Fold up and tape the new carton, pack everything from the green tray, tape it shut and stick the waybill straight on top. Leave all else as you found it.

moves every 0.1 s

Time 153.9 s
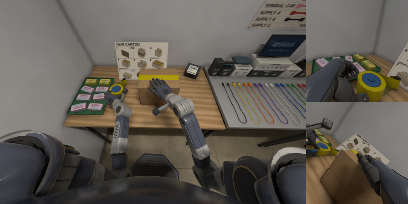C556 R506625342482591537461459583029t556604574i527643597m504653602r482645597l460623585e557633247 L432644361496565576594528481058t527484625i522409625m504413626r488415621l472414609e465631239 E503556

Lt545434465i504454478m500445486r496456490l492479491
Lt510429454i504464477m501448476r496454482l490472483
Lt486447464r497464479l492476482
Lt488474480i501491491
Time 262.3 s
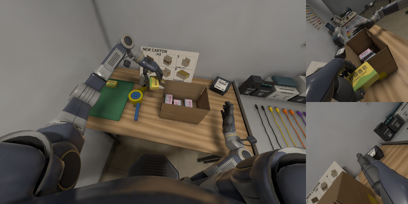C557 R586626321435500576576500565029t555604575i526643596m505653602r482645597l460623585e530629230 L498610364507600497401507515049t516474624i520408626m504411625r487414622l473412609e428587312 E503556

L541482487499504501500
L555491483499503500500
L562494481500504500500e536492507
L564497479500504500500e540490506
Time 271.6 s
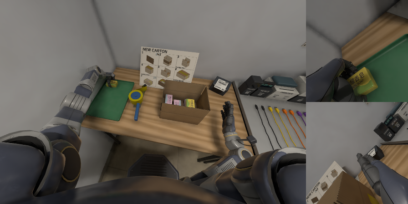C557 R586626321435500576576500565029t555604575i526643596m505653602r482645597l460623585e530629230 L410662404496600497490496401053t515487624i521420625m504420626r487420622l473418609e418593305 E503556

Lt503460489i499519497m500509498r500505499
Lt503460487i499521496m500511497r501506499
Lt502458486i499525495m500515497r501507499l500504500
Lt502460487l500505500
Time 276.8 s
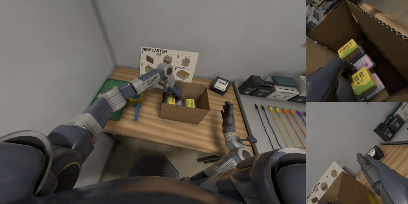C557 R586626321435500576576500565029t555604575i526643596m505653602r482645597l460623585e530629230 L530646352479598501404479517049t515486624i521421625m504421625r487421622l473422609e455592313 E503556

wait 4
L498499499
hold
hold
hold
Lt500486498i500507499m501504499r500502500l500501500
L499499499t501500500i500501500m500501500r500501500l500500501
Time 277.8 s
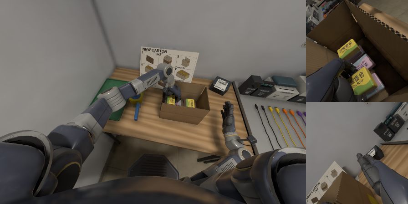C557 R586626321435500576576500565029t555604575i526643596m505653602r482645597l460623585e530629230 L530646352479598501404479517050t515486624i521421625m504421625r487421622l473422609e454592313 E503556

Lt500502500i500498500m500499500r500498500l500498500
Lt500502500i500497500m500497500r500497500l500497500
Lt499503500i500496500m500496500r500495500l500496499
Lt500508500i500493500m500492500r500492500l500490500
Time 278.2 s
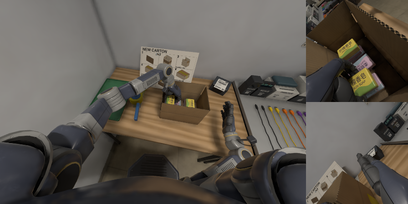C557 R586626321435500576576500565029t555604575i526643596m505653602r482645597l460623585e530629230 L529646352479598501404479517056t515489624i521418625m504418625r487418622l473419609e454592313 E503556

Lt500506500i500495500m500494500r500495500l500494500
Lt500503500m500497500
Ll500499500
Lt500499500l500499500
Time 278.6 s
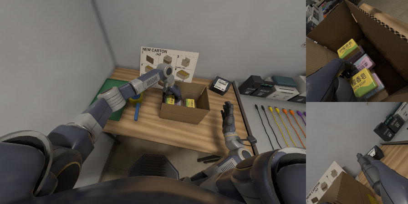C557 R586626321435500576576500565029t555604575i526643596m505653602r482645597l460623585e530629230 L529646352479598501404479517066t515494625i521413625m504413625r487413622l473411609e454592313 E503556

L499498499t500499500l500499500
L499495499
L500489499
L501480498
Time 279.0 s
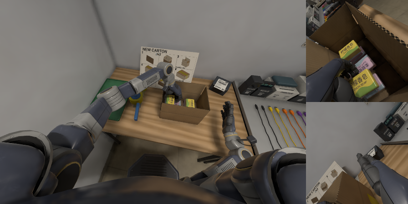C557 R586626321435500576576500565029t555604575i526643596m505653602r482645597l460623585e530629230 L530643352479598501404479517066t515494625i521413625m504413625r487413622l473411609e454591313 E503556

L501470498
L501462499
L501457499e501479509
L502455499e503476509
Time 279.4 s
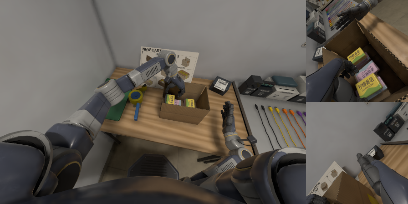C557 R586626321435500576576500565029t555604575i526643596m505653602r482645597l460623585e530629230 L531626351479598501404479517066t515494625i521413625m504413625r487413622l473411609e454585316 E503556

L502456498e505478507
L503459497e507479506
L502463498e506480505
L500468498
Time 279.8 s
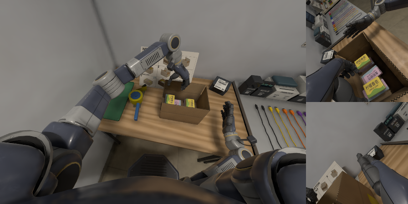C557 R586626321435500576576500565029t555604575i526643596m505653602r482645597l460623585e530629230 L532609351479598501404479517066t515494625i521413625m504413625r487413622l473411609e456575319 E503556

L499478498
L499490499
hold
hold
hold
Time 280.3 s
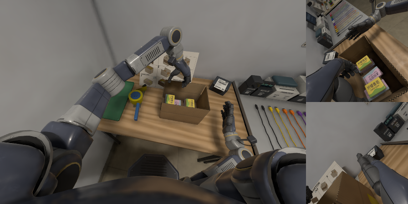C557 R586626321435500576576500565029t555604575i526643596m505653602r482645597l460623585e530629230 L532605351479598501404479517066t515494625i521413625m504413625r487413622l473411609e456573319 E503556

hold
hold
L499500499
hold
L499500499
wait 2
B497497496
B488489484
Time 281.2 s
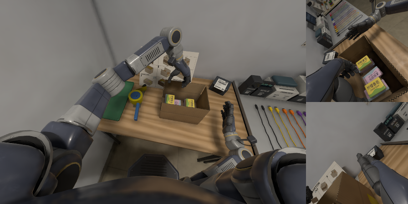C557 R586626321435500576576500565029t555604575i526643596m505653602r482645597l460623585e531629230 L532605351479598501404479517066t515494625i521413625m504413625r487413622l473411609e457573319 E503556

B476480468
B467473457
B464470454
B467472458
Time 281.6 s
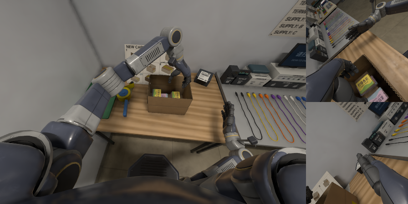C557 R586626320435499576576500565029t555604575i526643596m505653602r482645597l460623585e529629230 L532605350479598501404479517066t515494625i521413625m504413625r487413622l473411609e456573319 E503556

B476480470
B490491486
L492501505499500499500
hold
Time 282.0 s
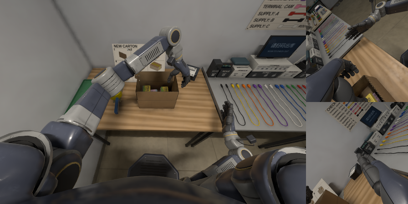C556 R585626322435499576576500565029t555604575i526643596m505653602r482645597l460623585e529629231 L531605352479598501404479517066t515494625i521413625m504413625r487413622l473411609e455573321 E503556

L499501501
hold
hold
hold
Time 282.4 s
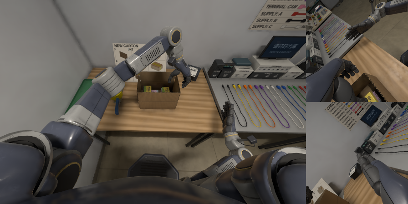C556 R586626321435499576576500565029t555604575i526643596m505653602r482645597l460623585e530629230 L532605351479598501404479517066t515494625i521413625m504413625r487413622l473411609e456573319 E503556

hold
hold
hold
hold
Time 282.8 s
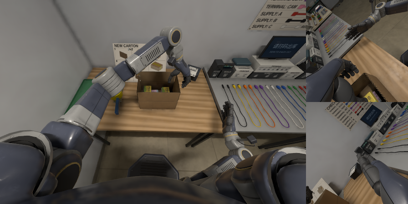C557 R586626321435500576576500565029t555604575i526643596m505653602r482645597l460623585e530629230 L532605351479598500404479517066t515494625i521413625m504413625r487413622l473411609e457573319 E503556

Lt513492501i500492499m500497500r500499500
Lt541471495i501477495m500482501r500490500l499497499
Lt555446479i504460484m500460496r499476498l495489495
Lt541429461i505455476m500443481r497458487l491477487
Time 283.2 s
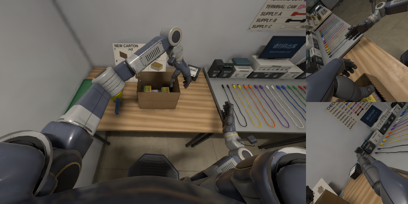C557 R586626321435500576576500565029t555604575i526643596m505653602r482645597l460623585e530629230 L532605351479598500404479517062t554469621i523390620m504394627r487402622l472408608e456573319 E503556

Lt502427453i504471482r496456479l489472480
Lt484450466m501475482r497472483l492480484
Lt483476484i501495494m501491491
Lt491494497i500495494r499493493l498495494
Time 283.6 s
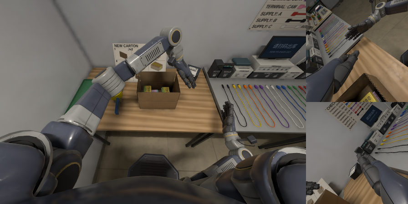C557 R586626321435500576576500565029t555604575i526643596m505653602r482645597l460623585e530629230 L532605351479598500404479517027t559397574i526361602m504349605r483360603l461381589e456573319 E503556

L499500499500499500500m500498497
R497499501498498499500 L497500499500494498500
R494498503496496499500 L494500499500488495500t499500500i500499499l500499499
R492498503495495498500 L492501500499481492500
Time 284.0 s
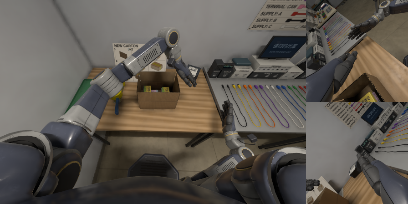C557 R585626322433502574574502567029t555604575i526643596m505653602r482645597l460623585e531629230 L531605351482598499402482508030t556396574i526357597m504347602r483355598l460377585e453575319 E503556

R492498504495495498500 L490501500498476490500
R490497506494494498500 L488500501497475489500
R488497508493492497500 L487499501496475489500
R487497508493491496500 L487498502495475489500e474519490
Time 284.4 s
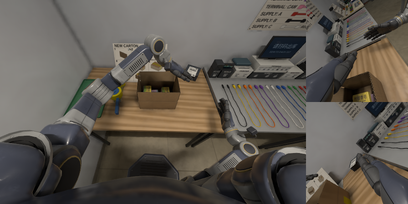C557 R581626325426511567567506574029t555604575i526643596m505653602r482645597l460623585e535630231 L527606351500600491404497471030t555396574i526356596m504347602r483355598l460377585e441586315 E503556

R487497508492491497500 L486497503494475489500
R486497508492491497500 L485496503493476489500
R486497508493492496500 L485495503493476490500
R485496508493492496500 L484495504492476490500
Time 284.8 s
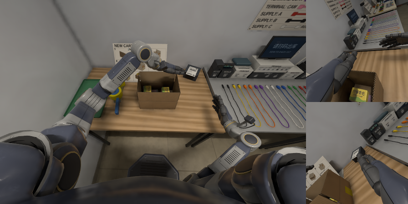C557 R574625328419523554558511581029t555604575i526643596m505653602r482645597l460623585e541632233 L521604353521597485422508438030t555396574i526356596m504347602r483355598l460377585e431594310 E503556

R485497509492492496500 L483495504491476490500
R485497510492492496500 L482494505490477490500
R485497510493492496500 L481493505489477490500e488511488
R485497510493492496500 L480494505488477490500
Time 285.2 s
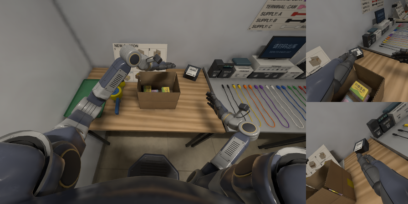C557 R567624332415533541548518586029t555604575i526643596m505653602r482645597l460623585e548633236 L514601355542589483451507413030t555396574i526356596m504347602r483355598l460377585e426601304 E503556

R484497511493492496500 L479494506488477490500
R485497512493492496500 L478493507487478490500
R486497513492493495500 L477493508486479491500
R486497513492493495500 L477493507485479491500
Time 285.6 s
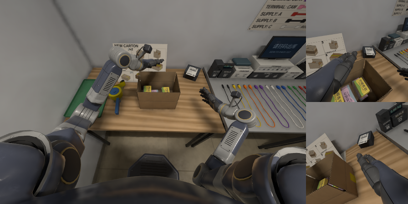C557 R561624337413543526539525589029t555604575i526643596m505653602r482645597l460623585e557633243 L506598358561578484484493402030t555396574i526356596m504347602r483355598l460377585e423605299 E503556

R486497513492493496500 L476494507485479491500
R488497513492493496500 L474495507485479491500
R489497513492493496500 L474495507484480491500e493500497
R490497513492493496500 L474497506483481491500
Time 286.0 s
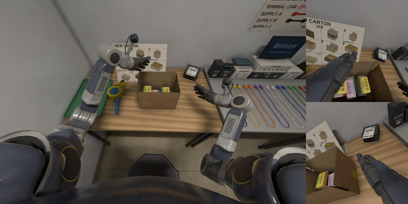C557 R555623343414550510531535589029t555604575i526643596m505653602r482645597l460623585e566631253 L495595362576564490513470405030t555396574i526356596m504347602r483355598l460377585e421607297 E503556

R490497512491493497500 L474498505483481492500
R488497511491493497500 L476500505483481492500
R485497509492493497500 L478502505482481491500
R484497509492493497500 L481506504481482491500
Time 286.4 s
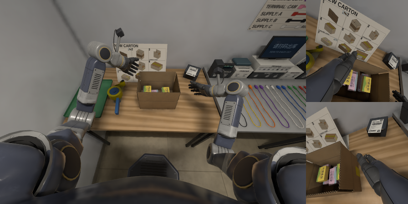C557 R550622347417555494523545586029t555604575i526643596m505653602r482645597l460623585e573627264 L485595365586551498532443424030t555396574i526356596m504347602r483355598l460377585e420607295 E503556

R484497509492493497500 L483508503481483492500
R485498508493495498500 L488511502481483492500
R485498506495496499500 L492514501480484491500
R485498504496496499500 L497515500483487493500
